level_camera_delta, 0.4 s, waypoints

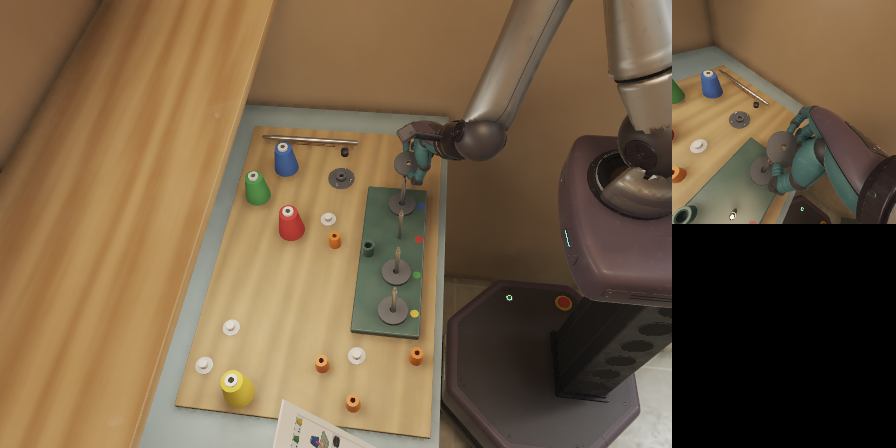R 97 824 675, -31 95 -3, -11 -1 99, 32, tips 17 14 110, 16 78 109, 6 45 63, -10 43 56, -22 42 51. Base. Camera 1758, -4 83 55, 100 5 0

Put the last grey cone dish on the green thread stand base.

R484499414500472500485t500506499i501495499m500500500r500500500l501500500 B500500500
